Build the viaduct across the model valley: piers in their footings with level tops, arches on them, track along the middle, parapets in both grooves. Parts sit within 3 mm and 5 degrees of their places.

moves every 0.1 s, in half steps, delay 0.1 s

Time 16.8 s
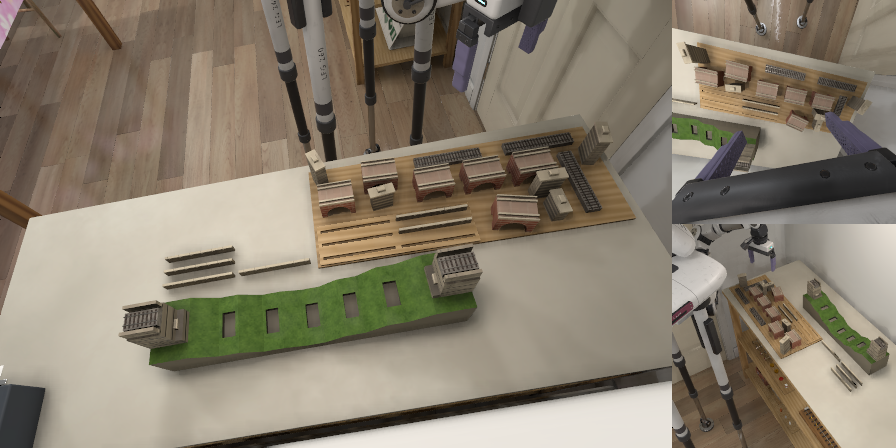C561 R546595360499600501585500553110e607575414

hold
B499498500
B496493500
B491485500
B486477499
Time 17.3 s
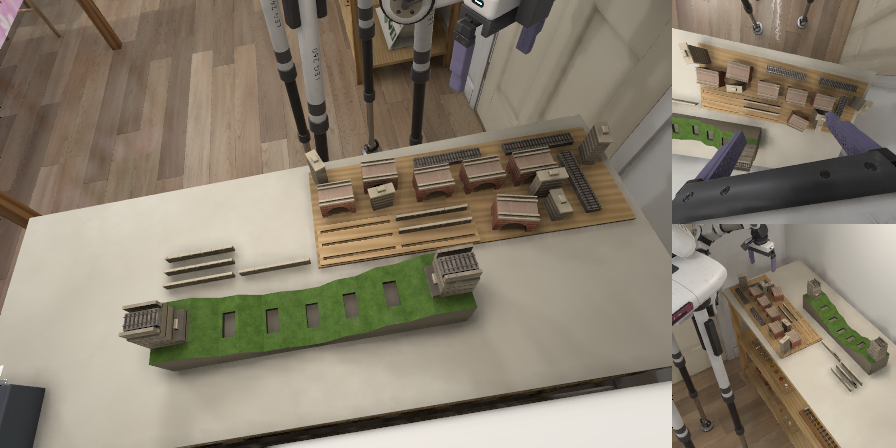C561 R544595360499600501585500553110e606575414

B482470499
B480466499
B478462499
B477460499
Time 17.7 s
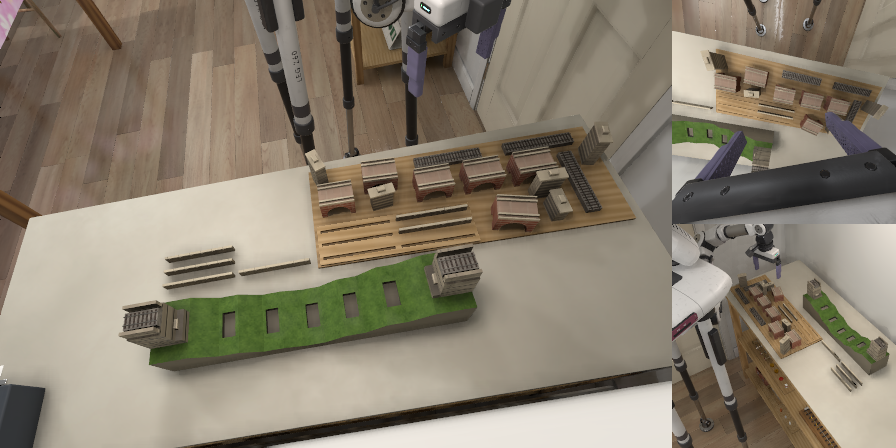C561 R531595359499600501585500553110e592575413

B476459499
B476461499
B478463499
B480467499
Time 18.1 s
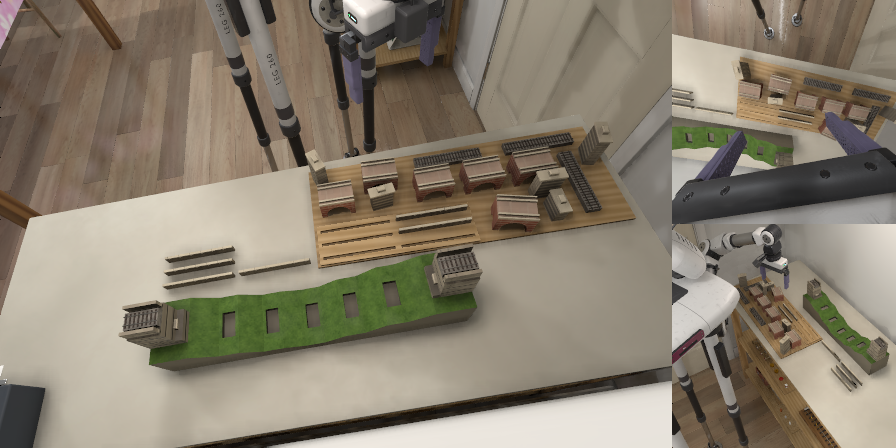C561 R509595358500600501585500553110e572575412

B484472499
B487479499
B492486500
B496494500
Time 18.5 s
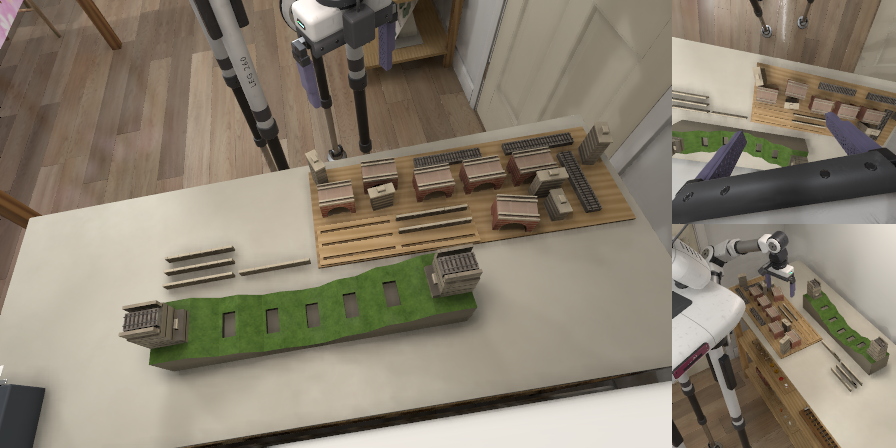C561 R495595358500600501585500553110e558575412

hold
hold
hold
hold
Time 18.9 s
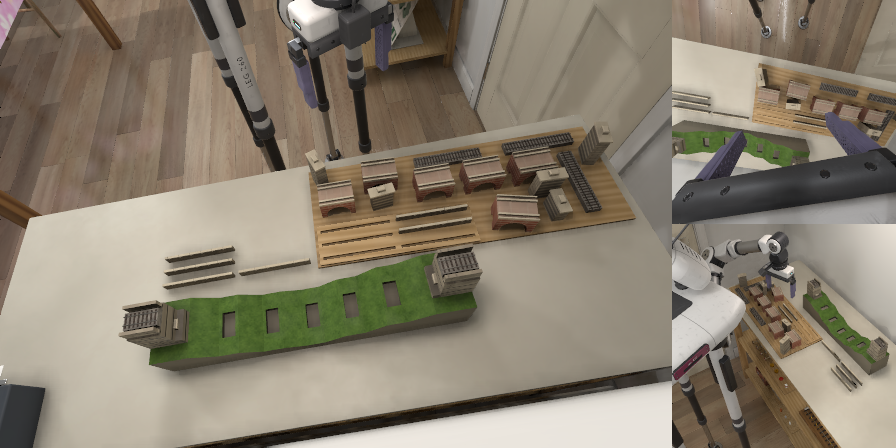C561 R495595358499600501585500553110e556575412

R486522503500502500460e497484516
R474546506500504500460e497482518
R461568510500504500460e500498502
R451582511500504500460
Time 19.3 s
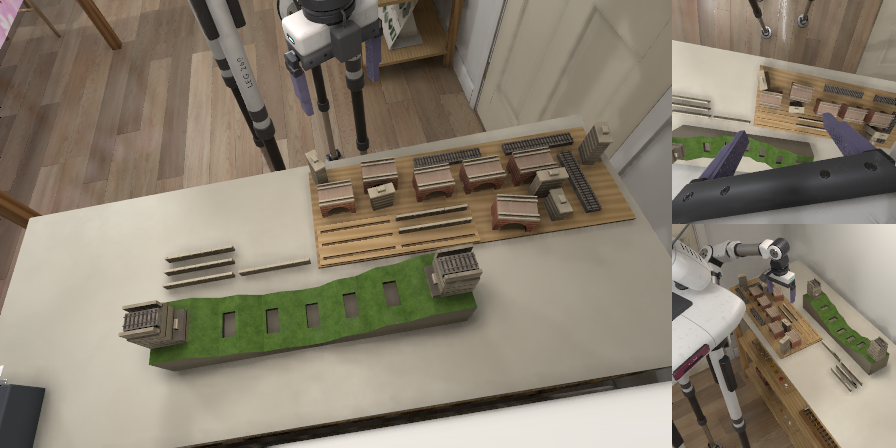C561 R492600359500600501586500552103e556573414

R445592513500506500460
R443594514498506500460
R447586513498506500473
R455576511500506500500
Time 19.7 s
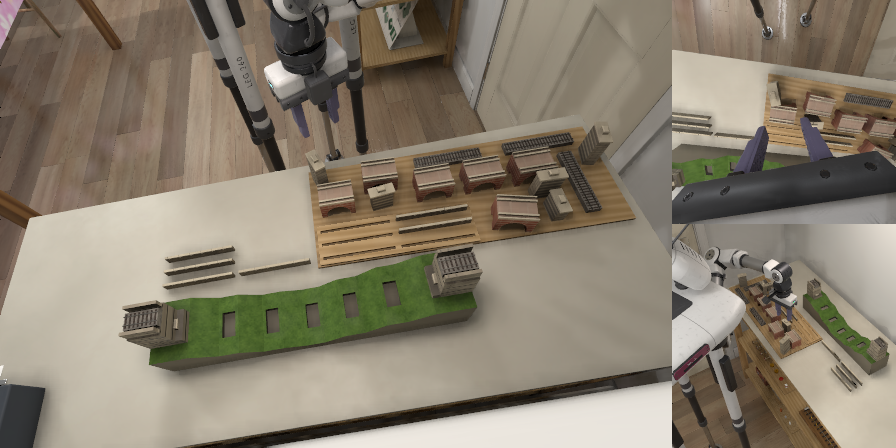C561 R479621362500600500588500548038e556577409

R465556508
R478538505500502502500
R488522503
R494510502
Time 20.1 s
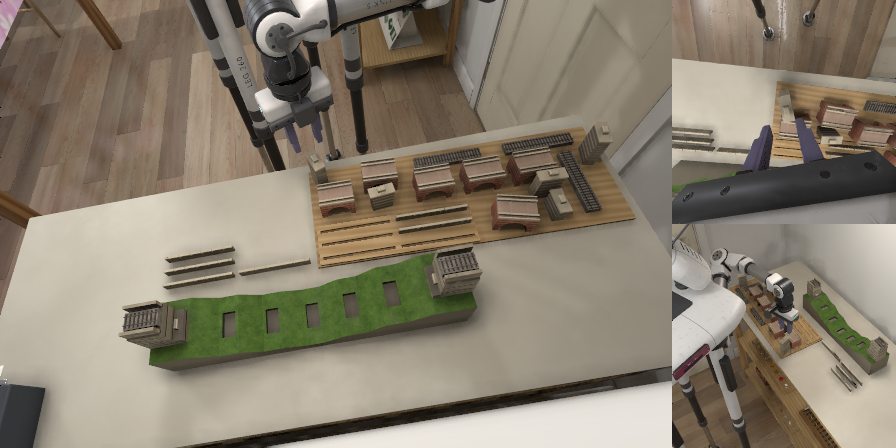C561 R473632364500600500589500546033e554580402

R496504500
hold
R500500500500502500500
hold
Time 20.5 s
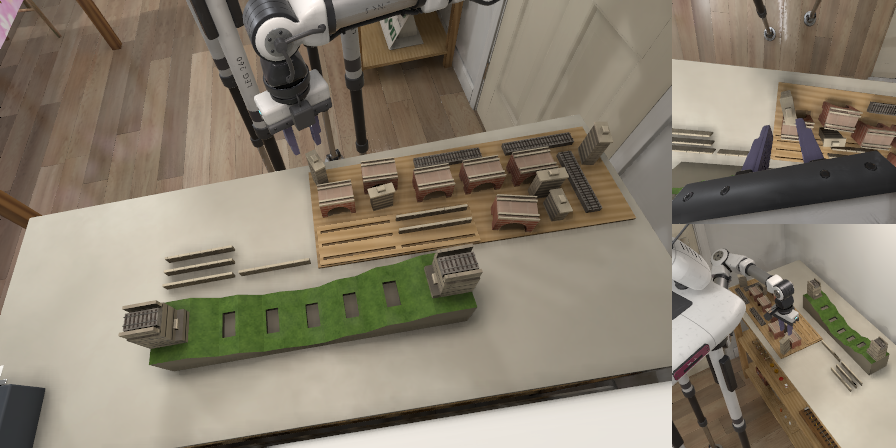C561 R472633364500600500589500545033e554580402

hold
R504512504
R510526507
R510540507
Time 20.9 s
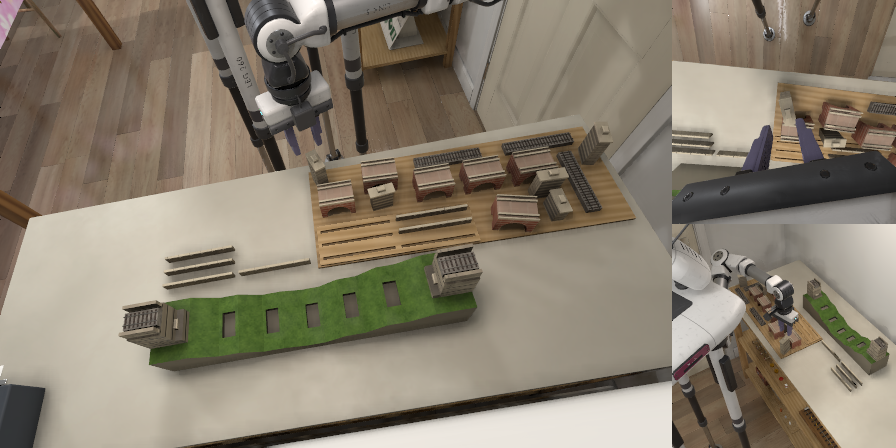C561 R473634364500600500589500545033e554581402

R508548506
R504552504
R502550500
R502540500
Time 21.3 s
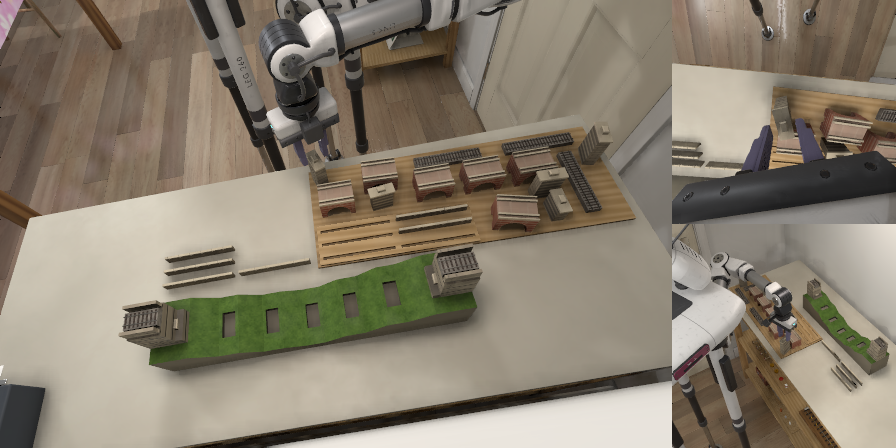C561 R474644365500600500589500545033e556586403

R500528500
R500516500
R500508500
R500504500
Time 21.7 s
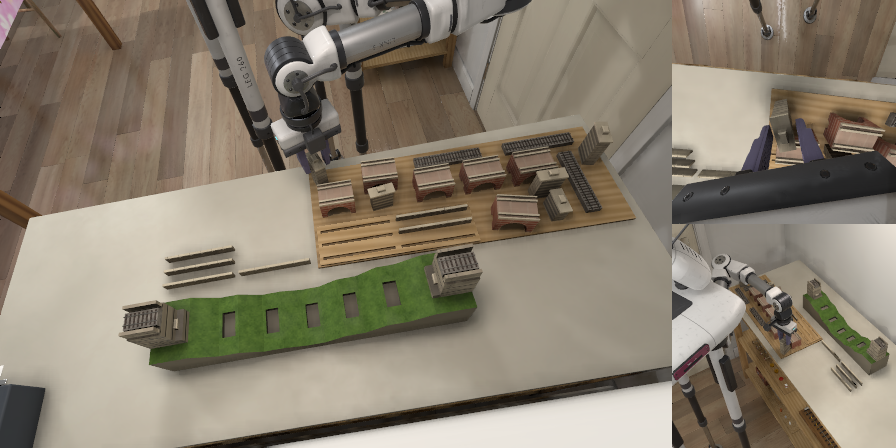C561 R474650365500600500589500545033e557588402

hold
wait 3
R500500500500500500495
hold
hold
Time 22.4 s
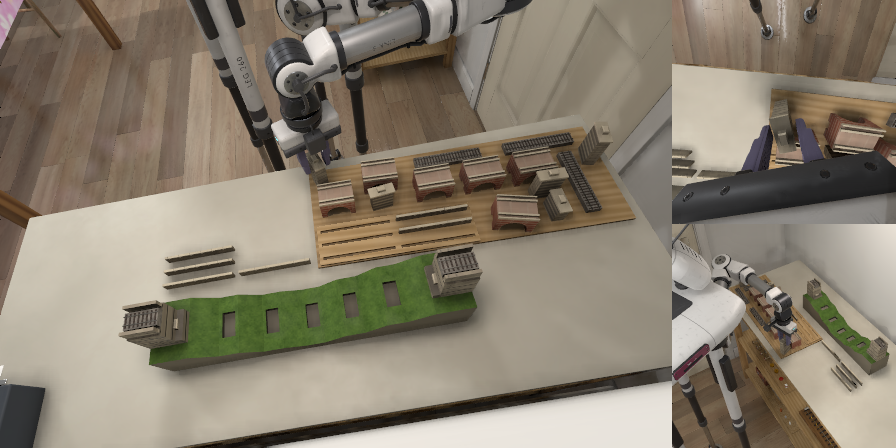C561 R474650365500600500589500545033e557589402

R500500500500500500495
hold
R500500500500500500495
hold
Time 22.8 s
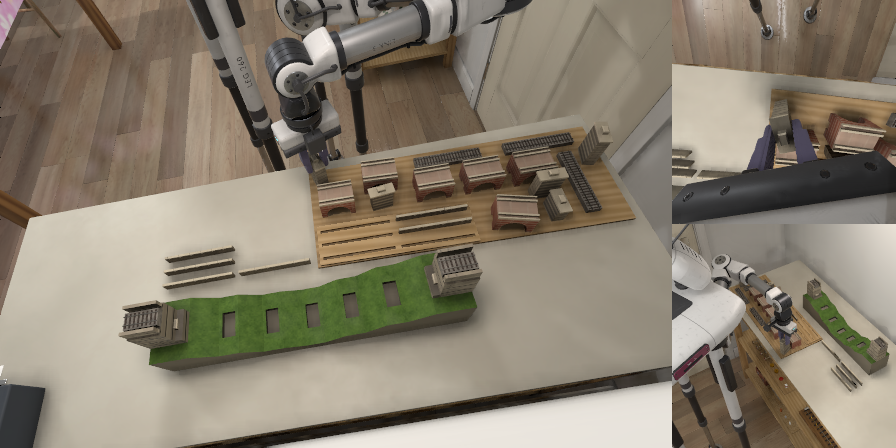C561 R474650365500600500589500545022e557589402

hold
R500490500
R500474500500500500495
R500450500
R500428498
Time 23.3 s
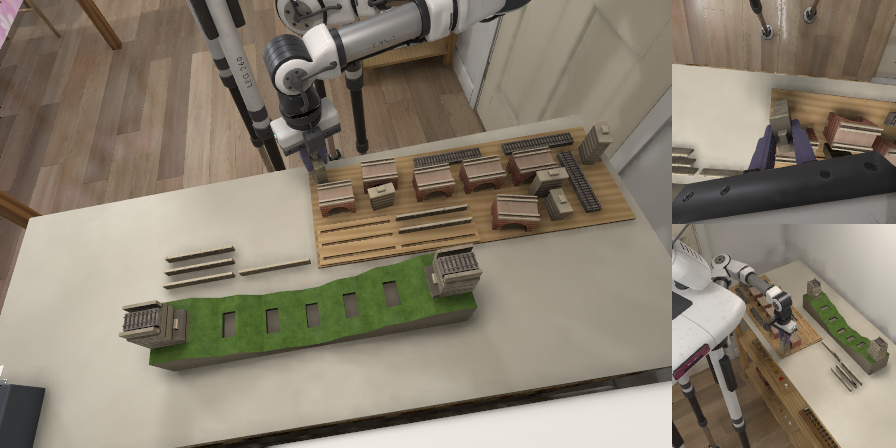C561 R474648365500600500589500545022e557588403

R499422480500504500500
R497434446500508500500
R497456416500510500500
R496476400500512500500e469490446
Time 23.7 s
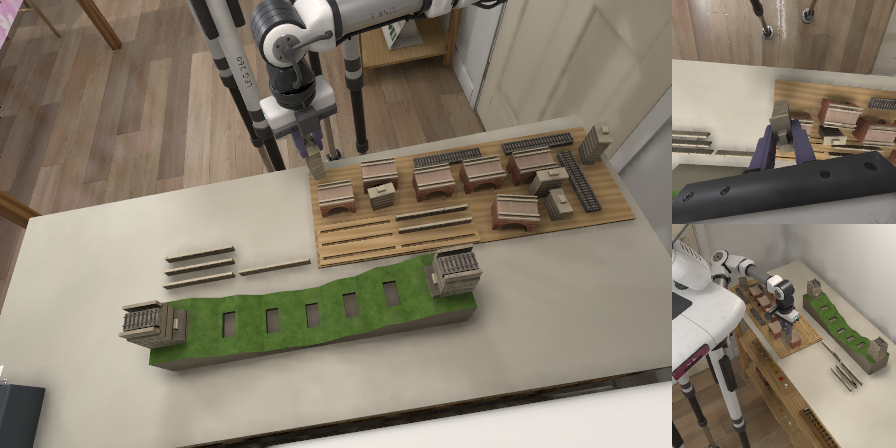C561 R474633360500600500591500542022e554582401

R497490396498514500500
R497496394498514500500
R497500394498514500500
R497500392498514498500
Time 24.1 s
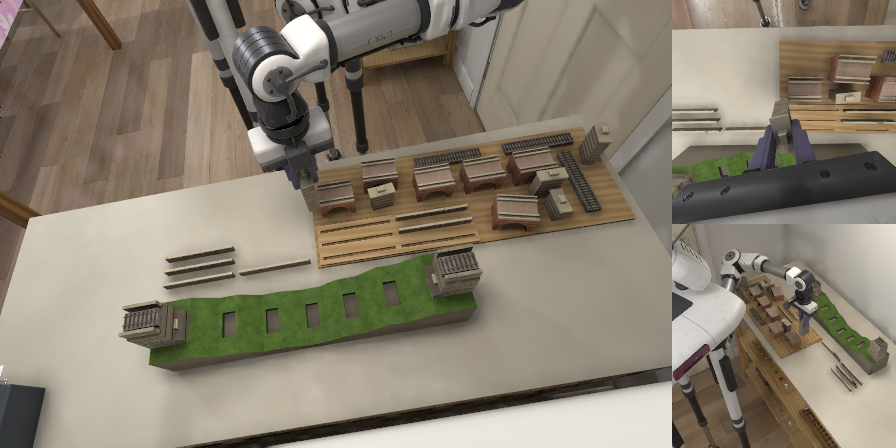C561 R473630339499600501594500534022e548581389

R497500392498514498500
R497500394498514500500
R497504394498514500500
R497510394498514500500
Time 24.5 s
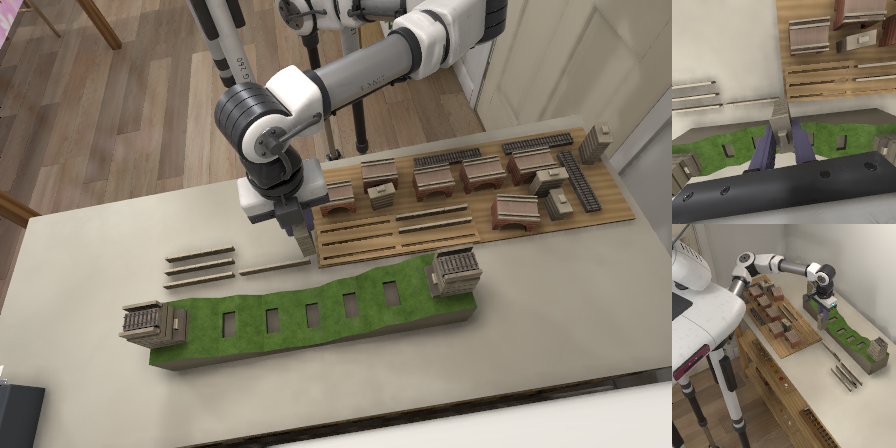C561 R472630319500600501597500525022e538583377

R496522404498512500500
R497536420498510500500
R500540444498508500500
R500538470
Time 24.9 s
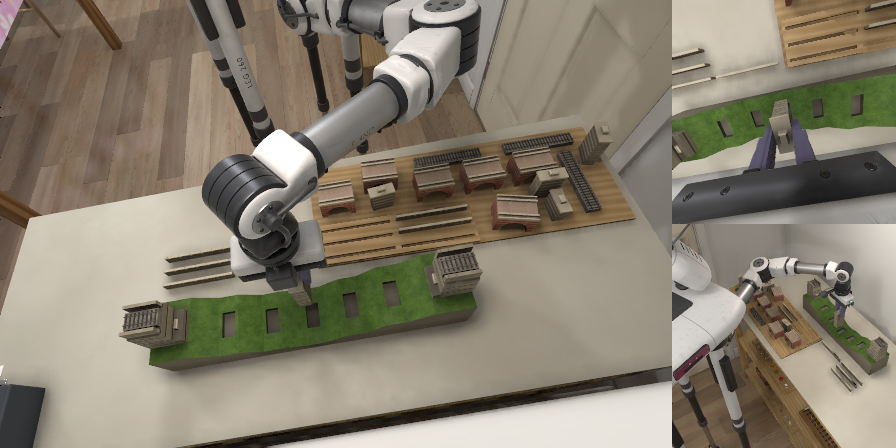C561 R471634296500600501599500515022e528587366

R501528488
R500516496
R500508500
R500504500
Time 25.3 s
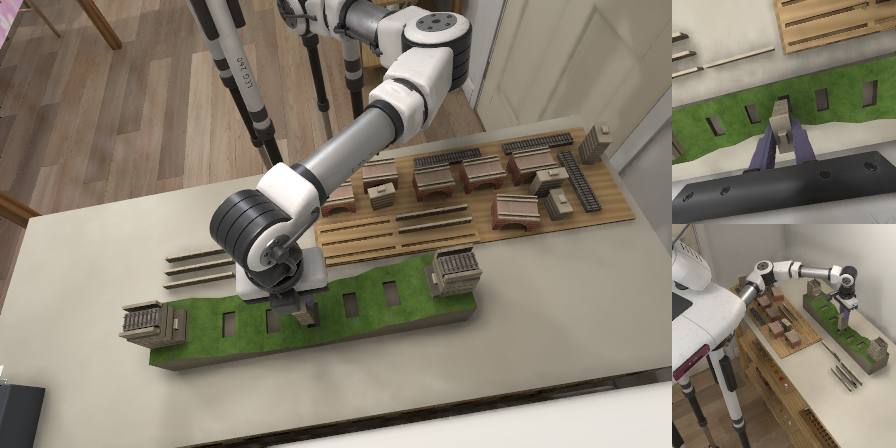C561 R471640292500600500599500513022e526590364

hold
hold
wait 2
R502508502
R506518502502500498500
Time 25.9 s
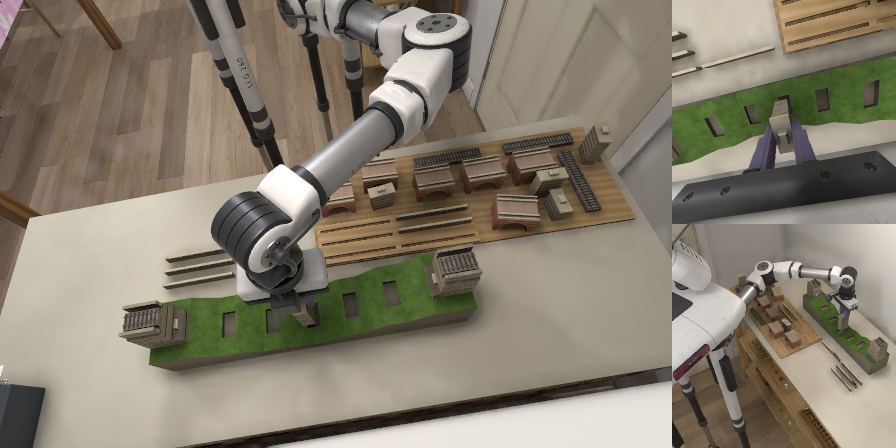C561 R471641292500600500599500513022e526590364

R506522500
R504520500
R502514500
R502510500
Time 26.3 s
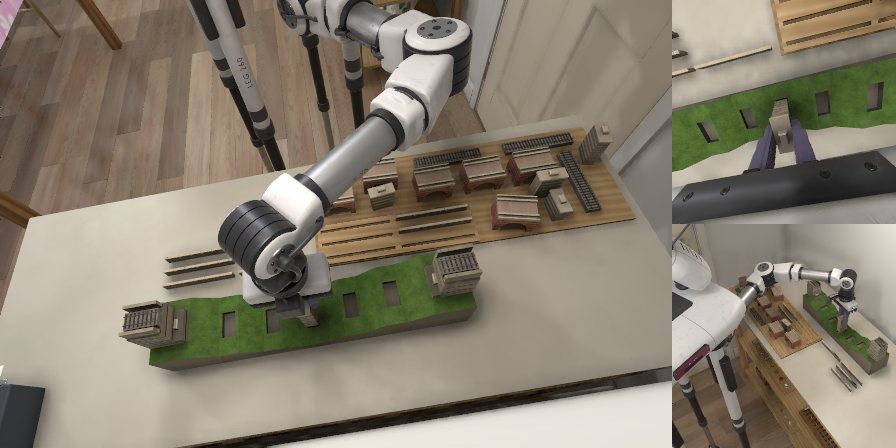C561 R472644293501600501599499513022e527592364

R500508500
R500510500
R500512500
R500512500
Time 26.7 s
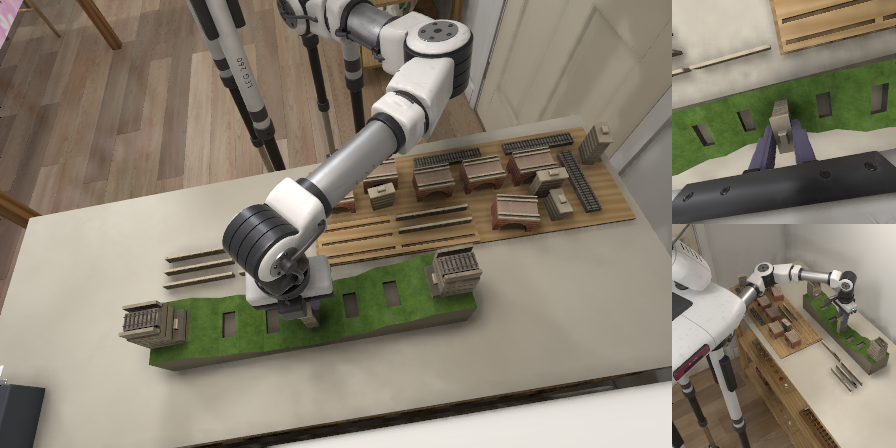C561 R472647293501600501599499513022e527593364

R500508500
R500506500
hold
hold
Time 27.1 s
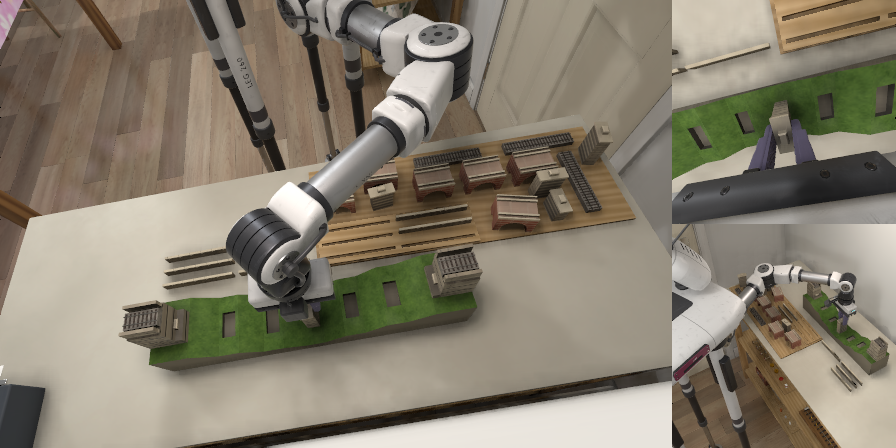C561 R472649293501600501599499513022e527594364

hold
R500502500500500500514
R500502500500500500511
hold
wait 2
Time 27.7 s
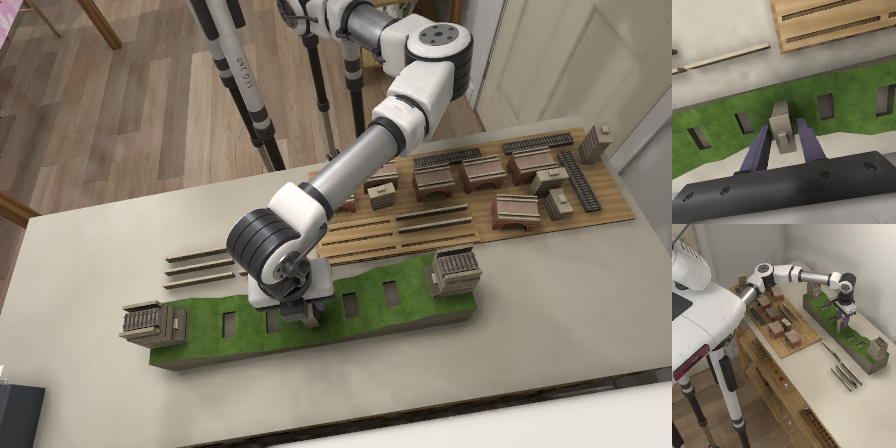C561 R472649293501600501599499513032e528594364

hold
R500490500
R500470500
R508446505500496500500
R521430511500490500500
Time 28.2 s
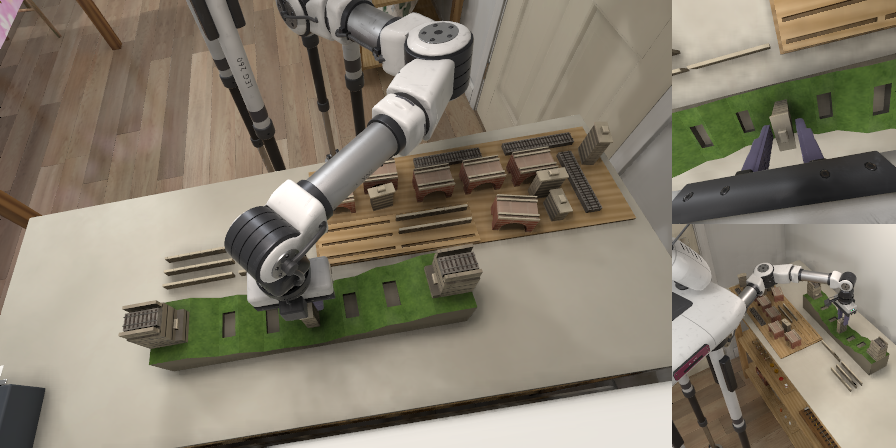C561 R473647293501600501599499513033e527593364

R547436525500482500500
R574458541500472500500
R593484550500464500500
R599500552500460500500
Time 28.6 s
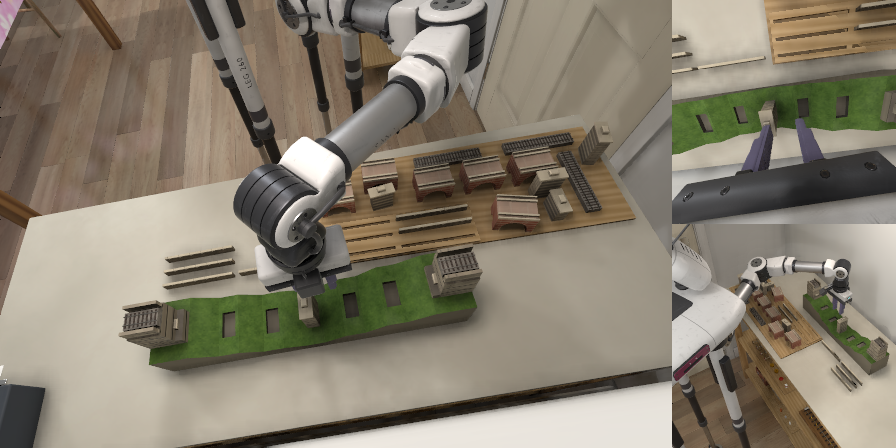C561 R482634297501600500597499526033e533587371

R599508552502460500500
R599512552502460500500
R599512552500460500500
R599512554500462500500
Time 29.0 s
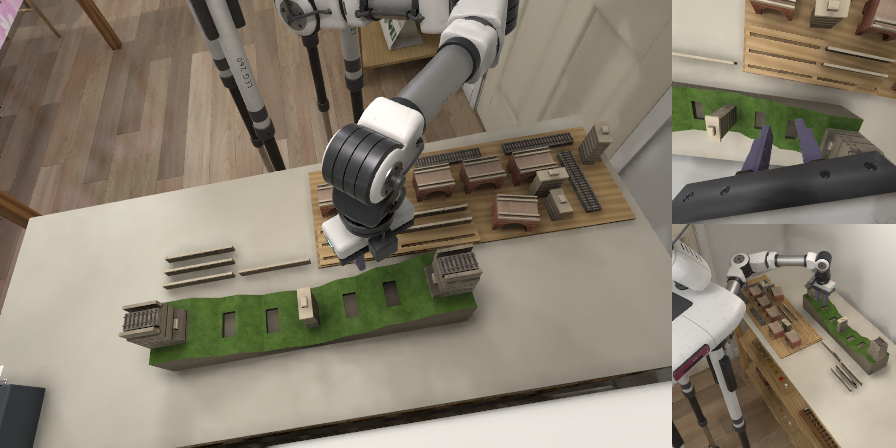C561 R503635308500600501585499553033e547586386

R599510554500462500500
R599512552502462500500
R599512552502460500500
R599512552500460500500
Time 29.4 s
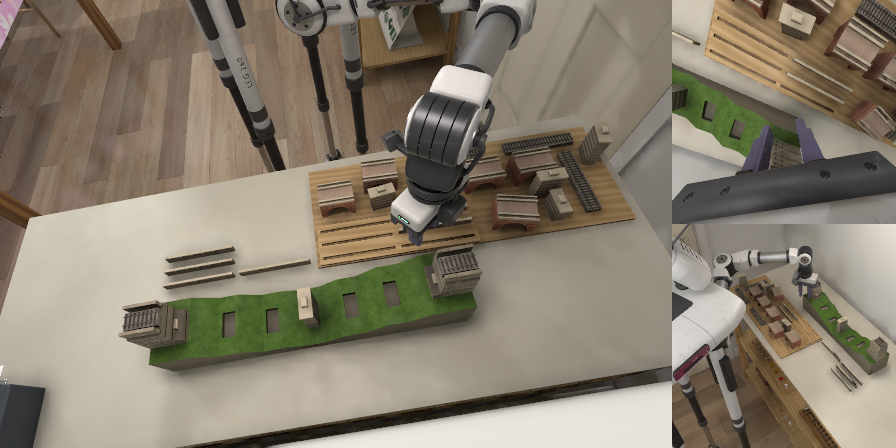C561 R524638319500600500567500574033e557587403

R599512554500460500500
R599512554500462500500
R599510552500462498500
R599510552500460498500
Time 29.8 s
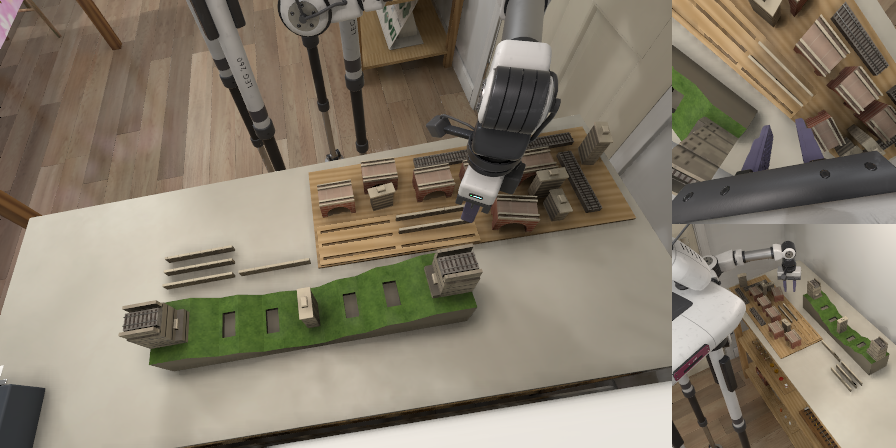C561 R544640330500600500543500590033e562589419

R599510552500460500500
R599512552500462500500
R593510550500464500500
R585510546500466500500
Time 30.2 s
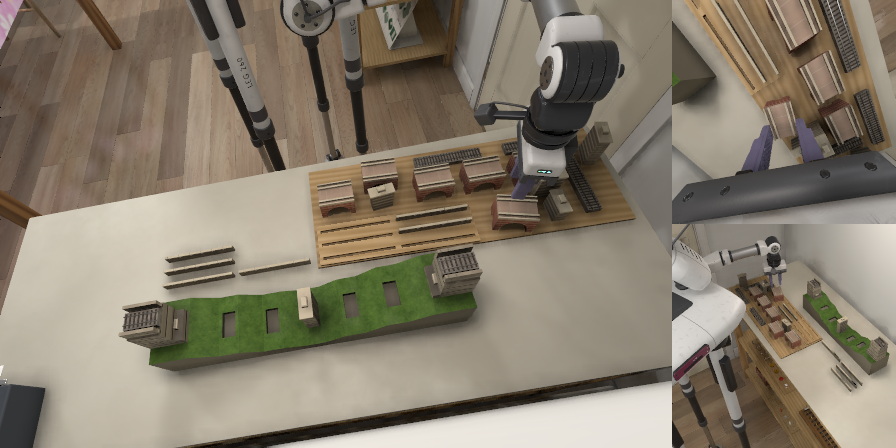C561 R565642341500600500515500599033e564590432

R570508537500472500500
R550506527500480500500
R529502516500488498500
R515502509500494498500
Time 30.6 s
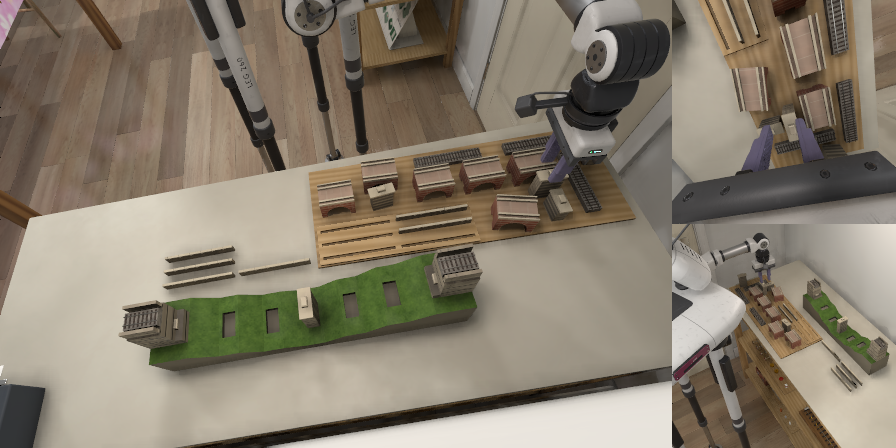C561 R580644349499600500495500600033e564591438

R506500504
R504500502500498500500
hold
hold
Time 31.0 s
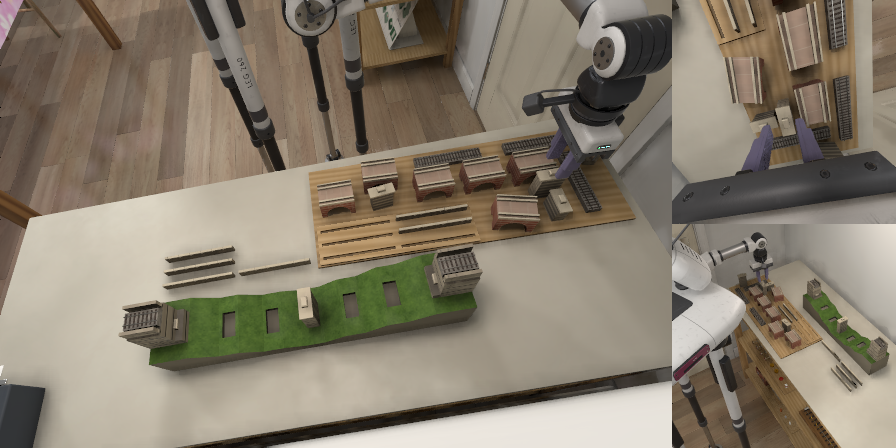C561 R583644350500600500491500600033e564591439

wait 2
R502510502
R506522504
R506532504500498500500
R504534502
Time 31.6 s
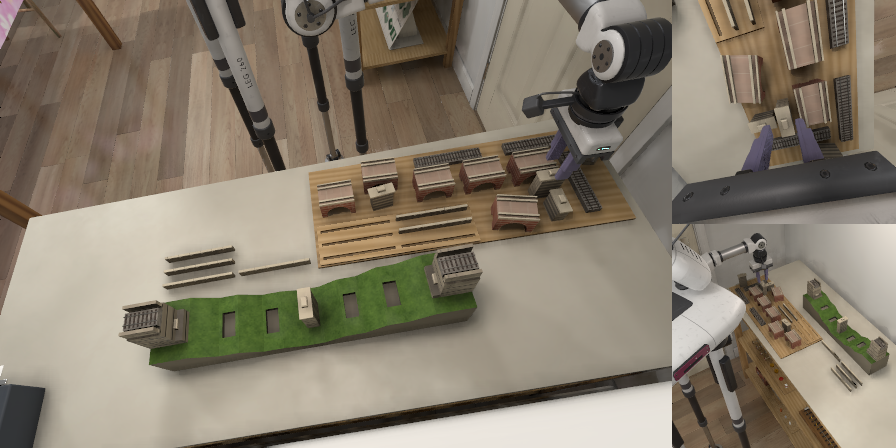C561 R583646351500600500491500600033e564592439

R500530500
R500524500
R500516500
R502508500
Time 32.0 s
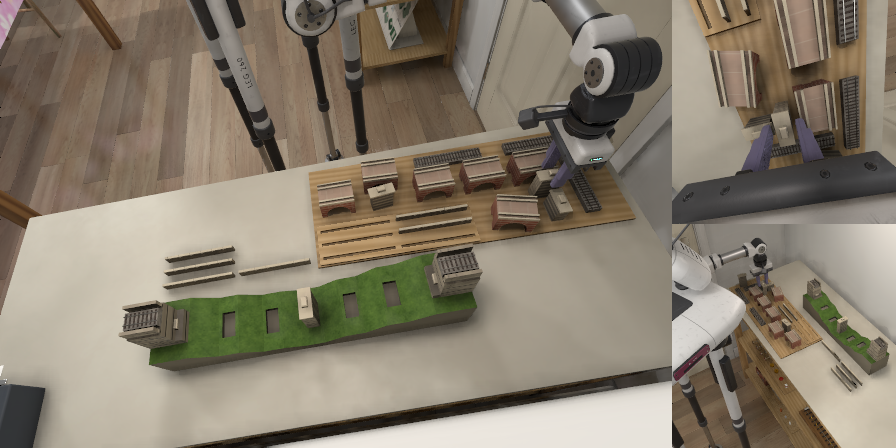C561 R583653351500600500490500600033e565595440

R500504500
R500502500
hold
hold
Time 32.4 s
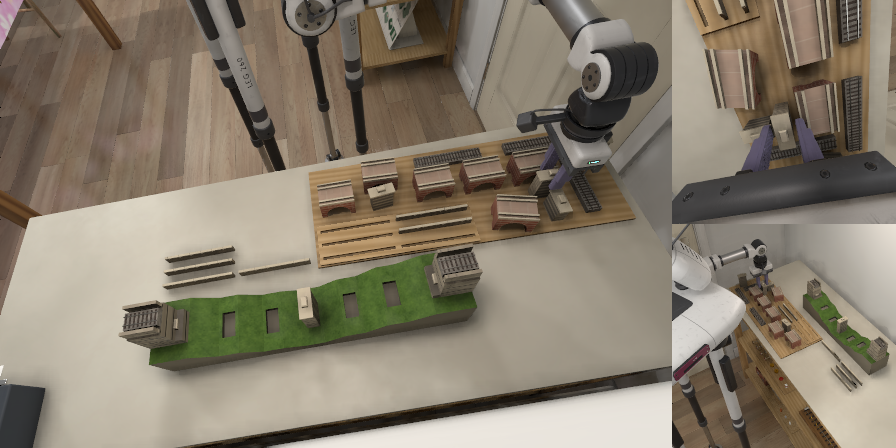C561 R584654351500600500490500600033e565596440

hold
R500500500500500500495
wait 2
R500500500500500500495
hold
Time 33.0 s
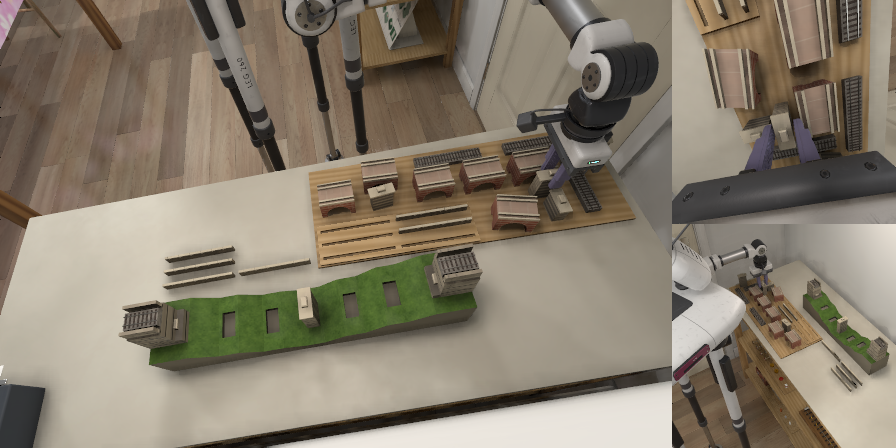C561 R584654351500600500490500600028e565596440

R500500500500500500495
hold
hold
R500490500
R500472500500500500495
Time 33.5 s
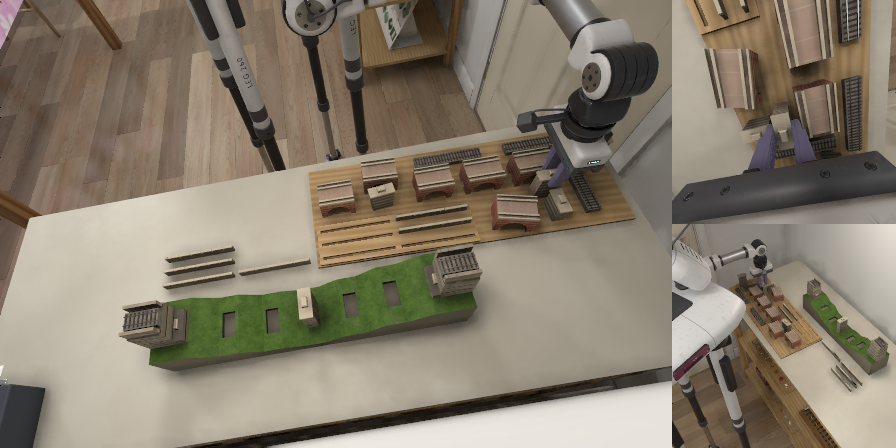C561 R584654351500600500490500600022e565596440

R500446500
R498424500
R488412493500504500500
R475406484500512500500
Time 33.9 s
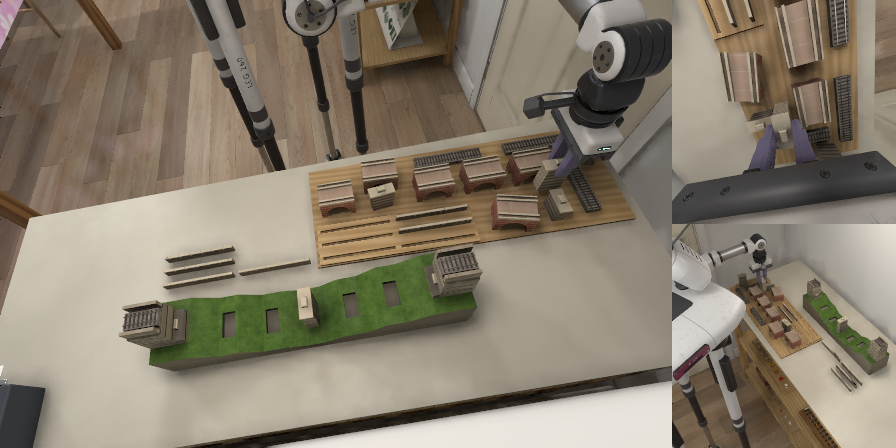C561 R584644351500600500490500600021e564591439

R458412473500520500500
R438424464500528500500
R427440457502534500500
R421452453502538500500
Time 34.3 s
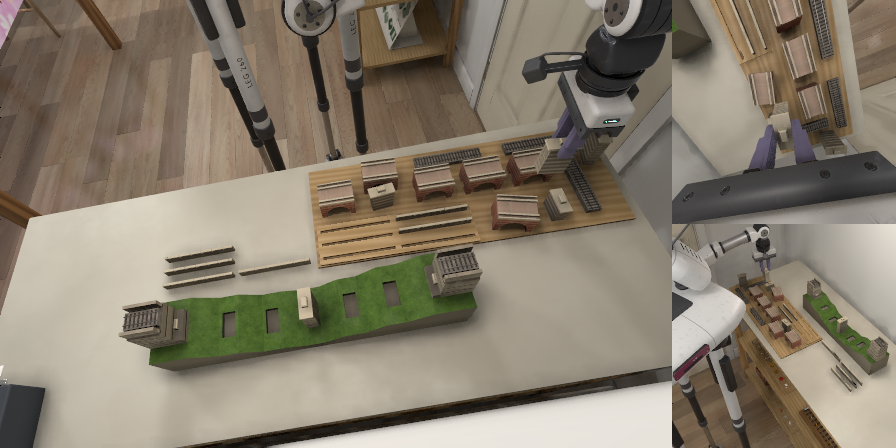C561 R575626346500600500504500600021e562582435

R421464451500538500500
R421470451500536500500
R421476453500536502500
R419480453500538502500
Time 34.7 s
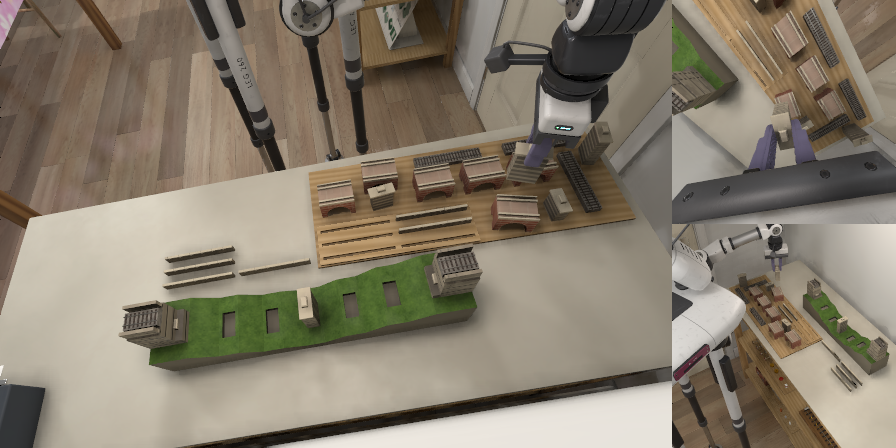C561 R559617336501600500530500595021e560578424

R419484451500538500500
R419484451500538500500
R421484451500536500500
R421486453500536500500
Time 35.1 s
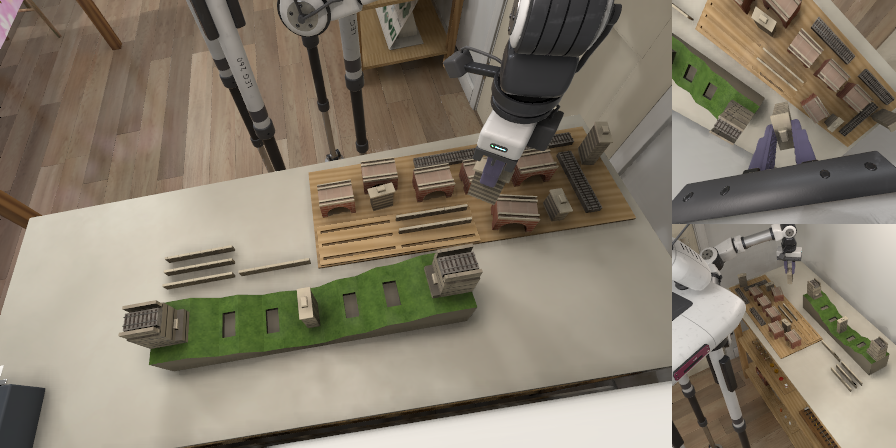C561 R542613326500600500555500583021e556576412

R421488453500538500500
R421492451498538500500
R421496451498536500500
R421502453500536500500
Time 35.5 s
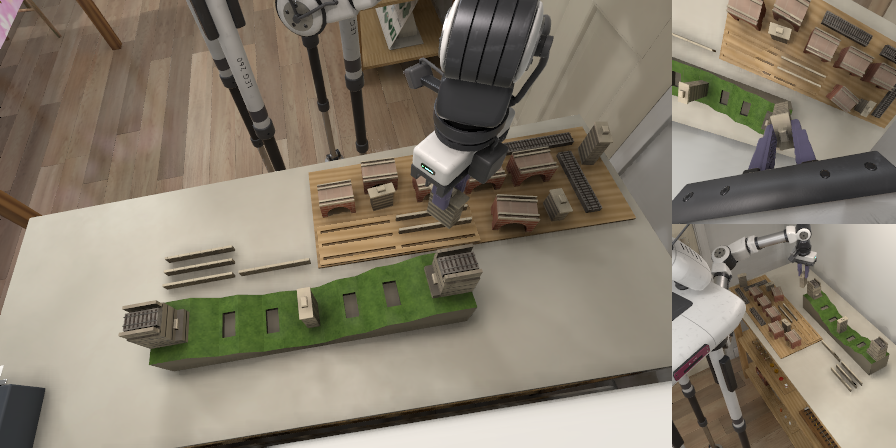C561 R525611316500600500576500565021e551575399

R421508453500538500500
R421516451500538500500
R421528451500536500500
R423542453500536500500
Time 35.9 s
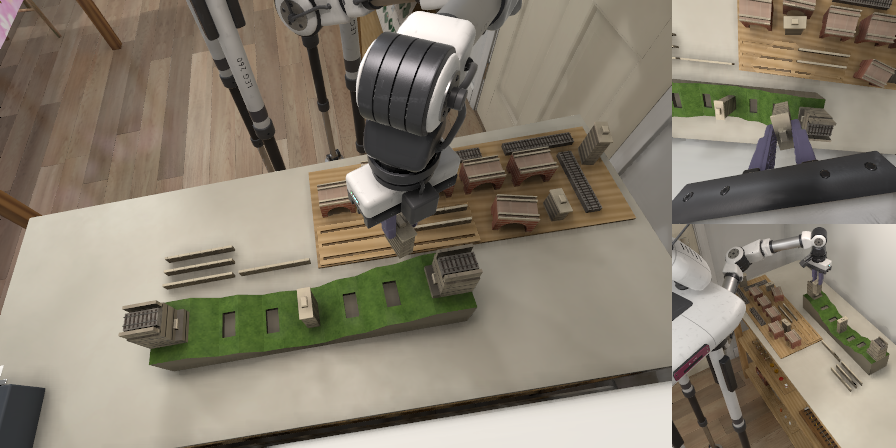C561 R508613306500600500591500542021e543577386

R431560457498532502500
R444578464498526502500
R459586475500520500500
R475582484500512500500
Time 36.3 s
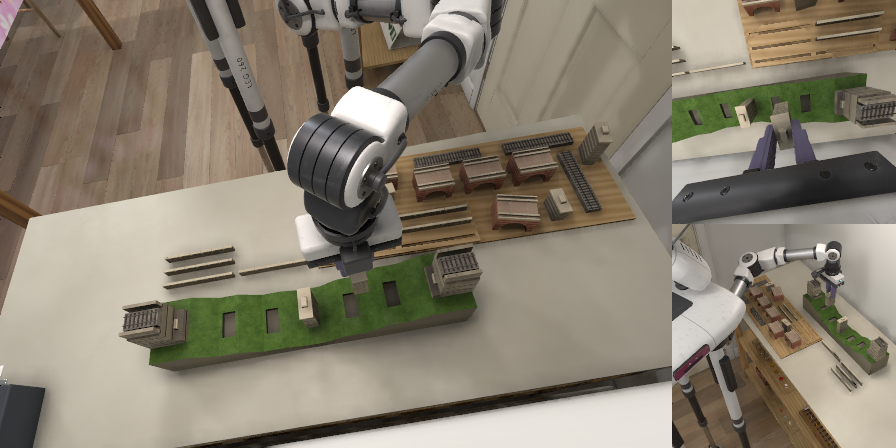C561 R494622298500600500597500522021e537583375

R489566491498506500500
R496548496
R500528500
R500514500
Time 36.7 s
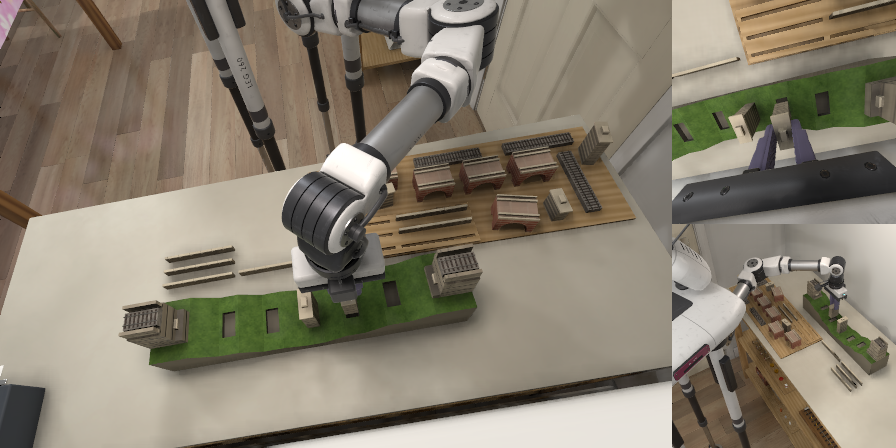C561 R490639295500600500599500514021e536590372

R500506500
hold
R500502500
hold
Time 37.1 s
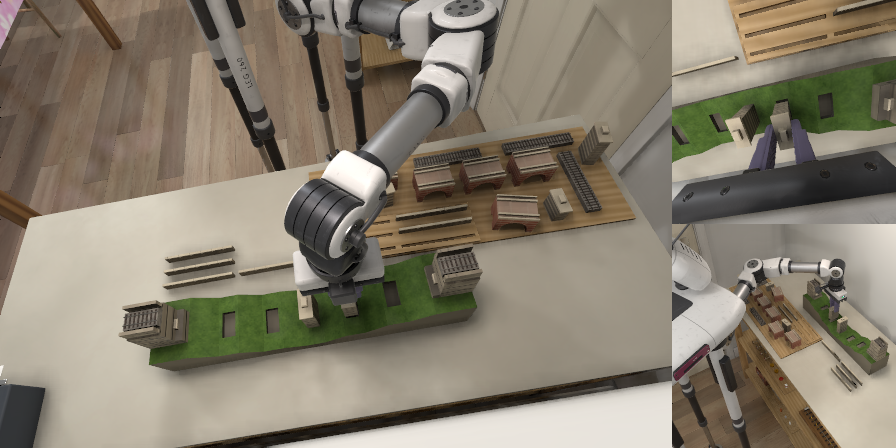C561 R489642295500600500599500514021e537591372

hold
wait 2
R502506502502500500500
R502512502
R502512500
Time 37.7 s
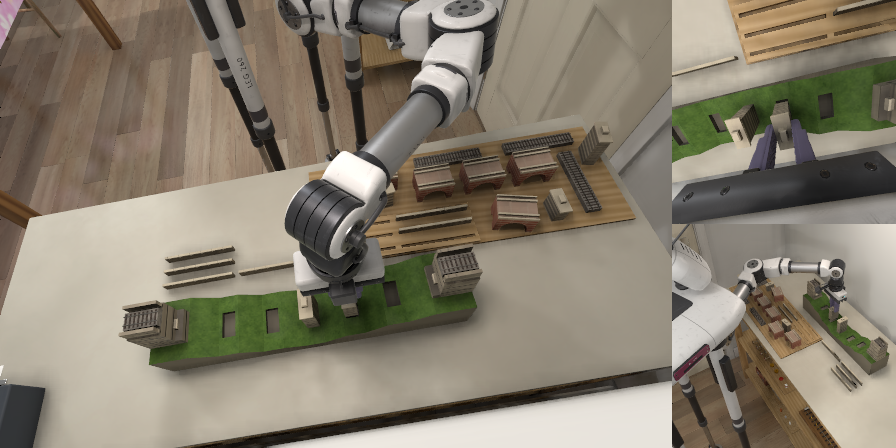C561 R490642295500600500599500514021e537592372

R500508500
R500508500
R500512500
R500512500
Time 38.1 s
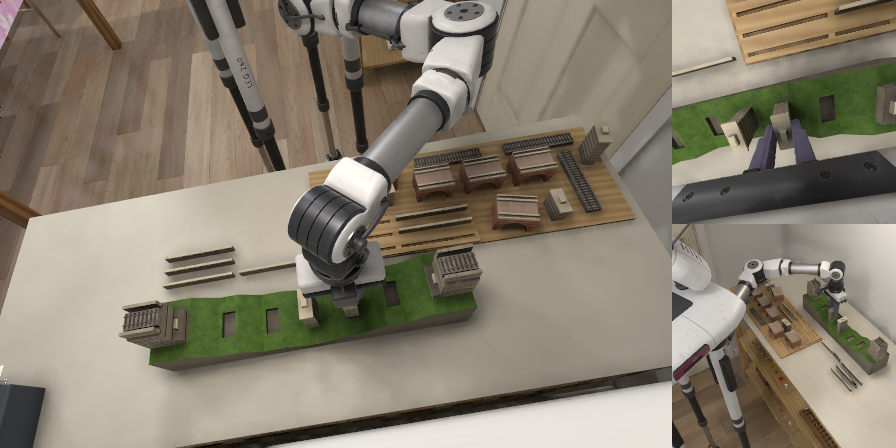C561 R490644295500600501599500514021e537593372

R500512500
R500508500
R500506500
hold
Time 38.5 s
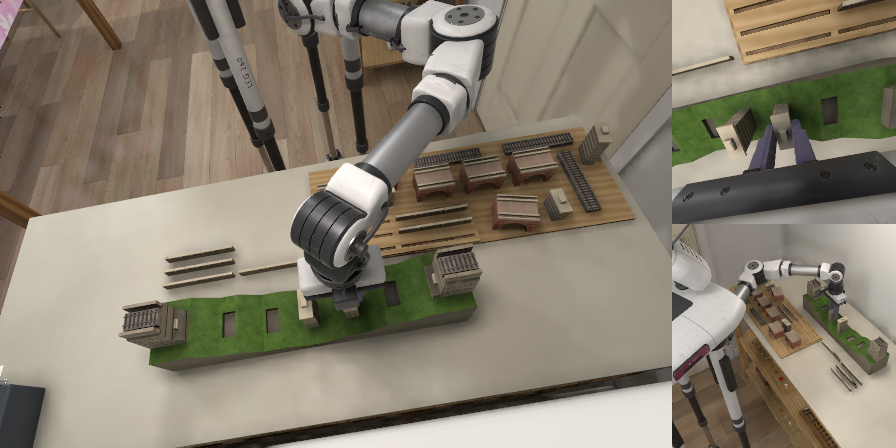C561 R490647295500600500599500514021e537594372

hold
hold
R500502500500500500514
R500502500500500500511
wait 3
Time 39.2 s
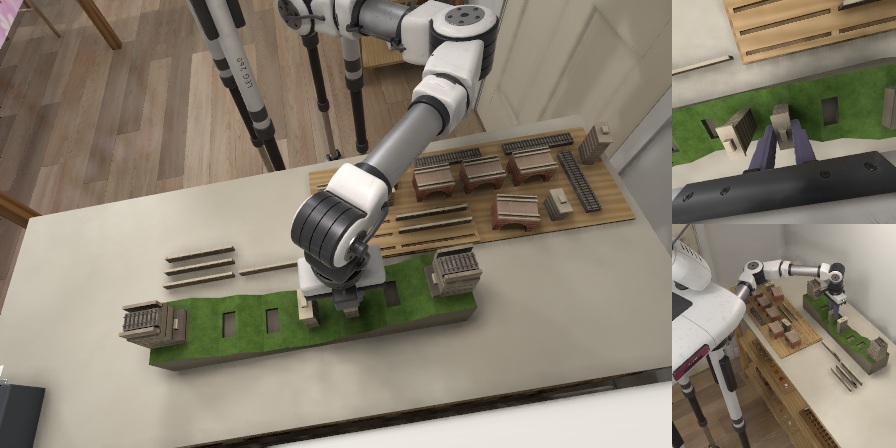C561 R490647295500600500599500514021e537594372

hold
R500488500
R500470500
R504448502500496500500
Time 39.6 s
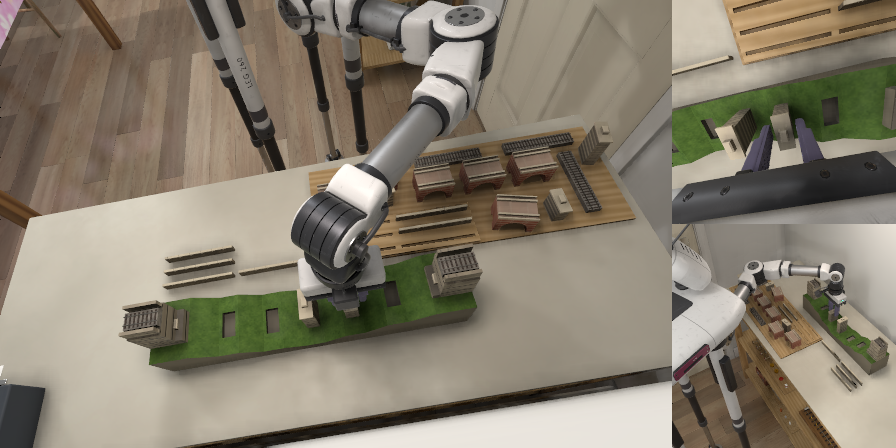C561 R490647295500600500599500514032e537594372

R514430507500488500500
R525428514502476500500
R533442518502468500500
R539460519500464500500
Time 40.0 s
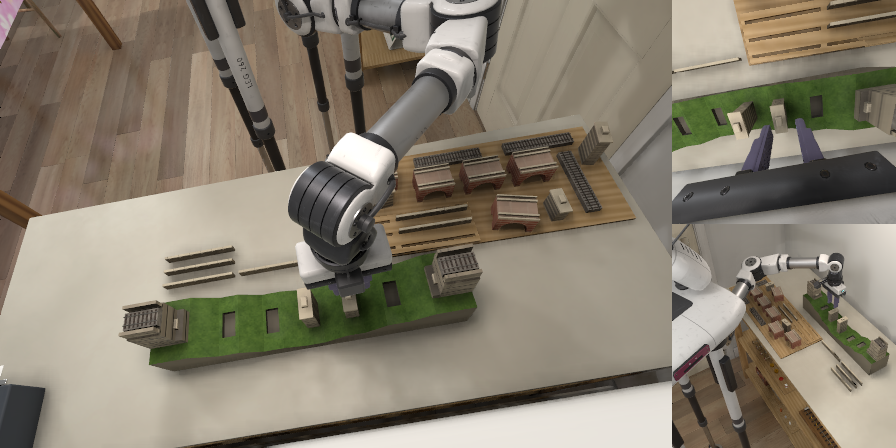C561 R493634297500600501597500523032e537587374

R543472519500462500500
R541480521500462500500
R541486521500462500500
R541488521500462500500
